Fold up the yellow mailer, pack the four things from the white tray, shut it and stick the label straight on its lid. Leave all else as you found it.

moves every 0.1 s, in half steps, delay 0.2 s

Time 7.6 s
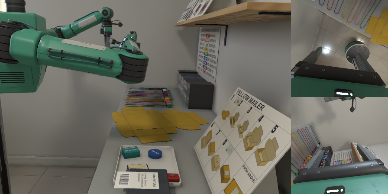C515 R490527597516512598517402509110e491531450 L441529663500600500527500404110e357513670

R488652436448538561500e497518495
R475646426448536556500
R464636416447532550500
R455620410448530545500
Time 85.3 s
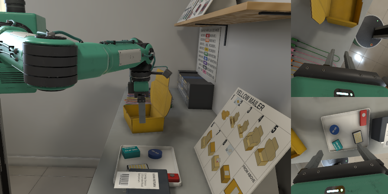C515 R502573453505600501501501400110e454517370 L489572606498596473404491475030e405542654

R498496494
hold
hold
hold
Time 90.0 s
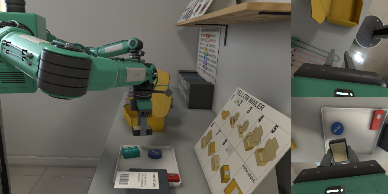C515 R503589465500600500520500402047e465523380 L489572606498596473404491475030e405542654

R512488627500496500500
R513496629
R512502632502498499500
R510504636502498499500e552510623
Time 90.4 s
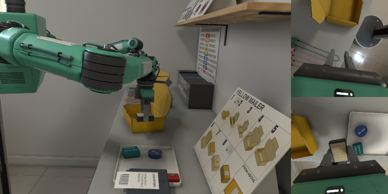C515 R505587488499600499521500402047e477524396 L488572606498596473404491475030e405542654

R512504635502496499500
R514502631
R511500630502498499500
R509504627502498499500e516506630
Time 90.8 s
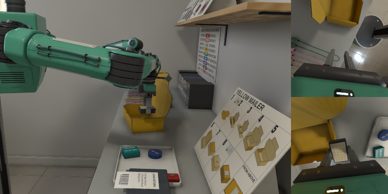C515 R508588517499600500523500403047e488526423 L488572606498596473404491475030e405542654

R508538603e504518608
R510576572501498497500
R505598535
R503596508
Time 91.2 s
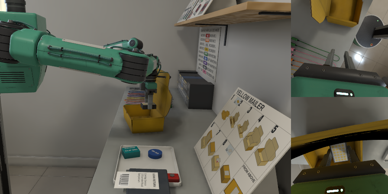C515 R510594542499600500524500403047e491529448 L488572607498596473404491475030e405542654

R501576494
R500554496
R499528498
hold
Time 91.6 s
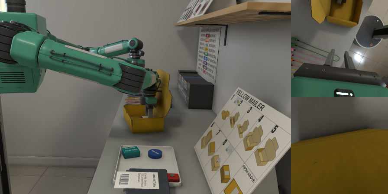C515 R510613545500600500525500403047e489540455 L488572606498596473404491475030e405542654

hold
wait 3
R500498496
R500498493
hold
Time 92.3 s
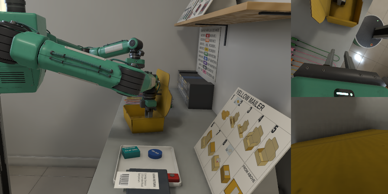C515 R510614545500600500525500403047e488541455 L488572606498596473404491475030e405542654

hold
hold
R499498498500500500515
R500492500500500500513e502492506
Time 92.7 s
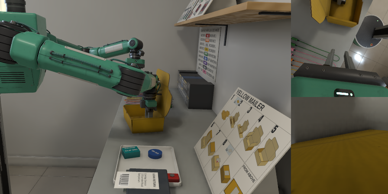C515 R511614544500600500525500403047e488541455 L488572606498596473404491475030e405542654

R500470500e504480500
R499442498e508470497
R501410494e511458491
R504392483e512448481
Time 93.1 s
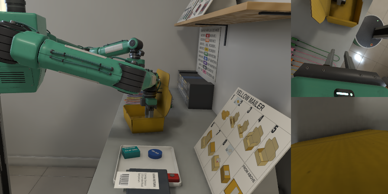C515 R511610544500600500525500403060e489539455 L488572606498596473404491475030e405542654

R505412445
R507446406500500500504
R505480381
R505494376e487494393
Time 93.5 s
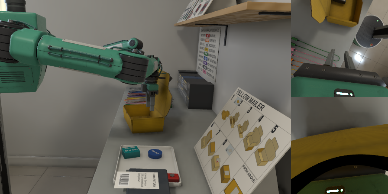C515 R512592537500600500525500403062e491529449 L488572607498596473404491475030e405542654

R504502375e479494392
R503502377501500502504e472492392
R505504376
R507504375
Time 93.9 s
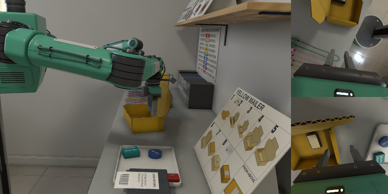C515 R513591512501600500525500403068e489528425 L488572606498596473404491475030e405542654

R507510375
R506516378498500501503
R503518380e449490416
R500514384
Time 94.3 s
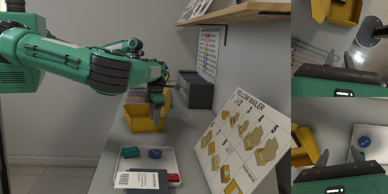C515 R515593486500600501525501403071e480527402 L488572606498596473404491475030e405542654

R501510400
R501510423
R501506457
R500502486499500498504
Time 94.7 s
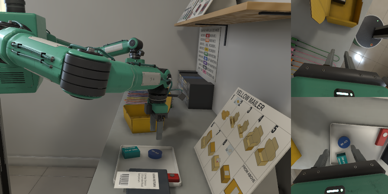C515 R516596463500600501525501403071e469525385 L488572606498596473404491475030e405542654

hold
hold
R497498499498500501497
hold
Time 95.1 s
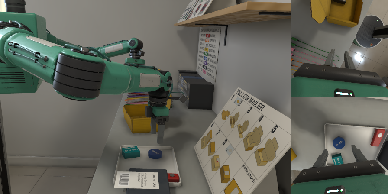C515 R516597460500600500525500403075e466525382 L488572606498596473404491475030e405542654

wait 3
R497498502
R498498504
hold
hold
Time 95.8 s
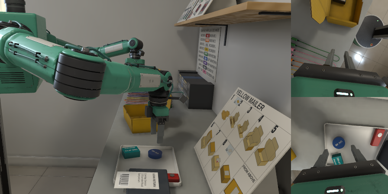C515 R516596460500600500525500403072e466525382 L488572606498596473404491475030e405542654

hold
R498520501
R500544504
R502562503
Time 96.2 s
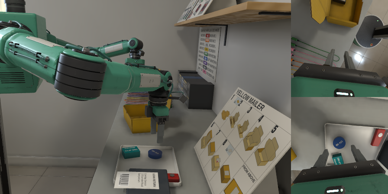C515 R516597460500600500525500403072e466525383 L488572606498596473404491475030e405542654

R503564501502500499500
R499554498
R498538497500500500487e505508508
R497518499e504504507
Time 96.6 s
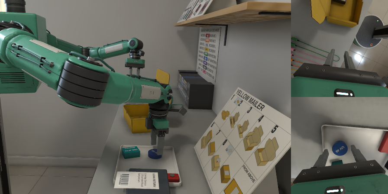C515 R517610460500600500525500403072e467530385 L489572606498596473404491475030e405542654

R498504501e503504505
Re502504503
hold
hold
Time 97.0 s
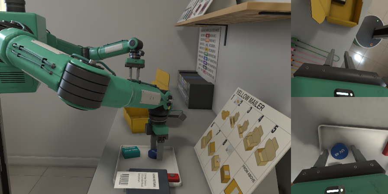C515 R516614460499600500525500403070e468531386 L488572606498596473404491475030e405542654

R498498501500500500460
R498498501500500500460
R497498499502500499490
R499498498502500499490
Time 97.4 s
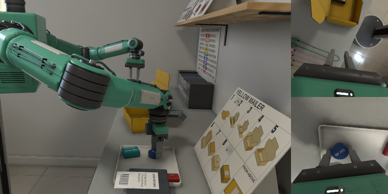C515 R517614461499600500525500403052e468531386 L488572606498596473404491475030e405542654

R499490498500500500490
R498476501
R498456504
R496442509
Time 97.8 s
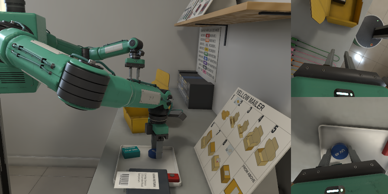C515 R517612460500600501525501403052e467531385 L488572606498596473404491475030e405542654

R495438518
R495444522
R495460518e511486510
Re510486508
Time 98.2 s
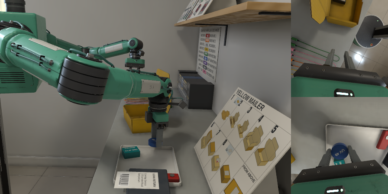C515 R516601463500600501525501403052e468528385 L488572606498596473404491475030e405542654

R498494501
hold
hold
R491488531
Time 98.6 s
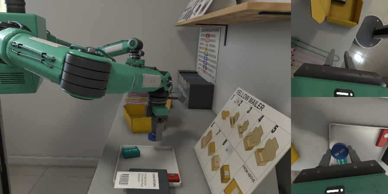C515 R516598465500600500525501403052e469525386 L488572606498596473404491475030e405542654

R482474566
R474464594
R471462608
R467466616
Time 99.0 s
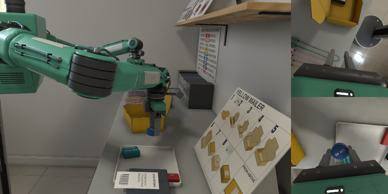C515 R514594473500600500525500403052e472525389 L488572606498596473404491475030e405542654

R464470619e551500596
R465480624e549498604
R465490624
R466498623
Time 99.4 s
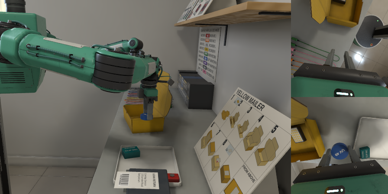C515 R507588498499600500525500403052e482526406 L488572606498596473404491475030e405542654

R466500623
R468500622
R467498620e515506618
R465500621e508502618
